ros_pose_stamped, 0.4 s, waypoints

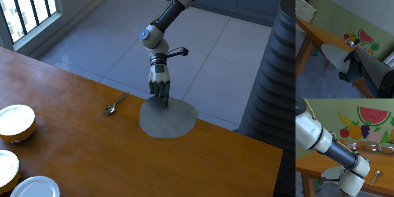R 276 -429 -4, 44 30 -84, 76 36 53, 25, tips 15 21 124, 15 76 125, 7 44 68, -10 40 60, -21 39 55. Camera 1053 -134 858, -63 -30 -71, -44 90 2
pose: {position: {x: 0.2762, y: -0.4288, z: -0.0038}, orientation: {x: 0.502, y: 0.818, z: 0.256, w: 0.113}}
gripper: {position: 0.0247}
thumb: {thumb_x: 0.0151, thumb_y: 0.0206, thumb_z: 0.1239}
index: {index_x: 0.0152, index_y: 0.0765, index_z: 0.1251}
middle: {middle_x: 0.0065, middle_y: 0.0441, middle_z: 0.0677}
ring: {ring_x: -0.0096, ring_y: 0.0398, ring_z: 0.0603}
little: {little_x: -0.0210, little_y: 0.0392, little_z: 0.0546}

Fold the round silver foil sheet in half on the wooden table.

pose: {position: {x: 0.2803, y: -0.4259, z: -0.0015}, orientation: {x: 0.502, y: 0.820, z: 0.252, w: 0.109}}
gripper: {position: 0.0151}
thumb: {thumb_x: 0.0152, thumb_y: 0.0261, thumb_z: 0.1234}
index: {index_x: 0.0156, index_y: 0.0668, index_z: 0.1243}
middle: {middle_x: 0.0065, middle_y: 0.0441, middle_z: 0.0664}
ring: {ring_x: -0.0096, ring_y: 0.0410, ring_z: 0.0592}
little: {little_x: -0.0207, little_y: 0.0399, little_z: 0.0539}
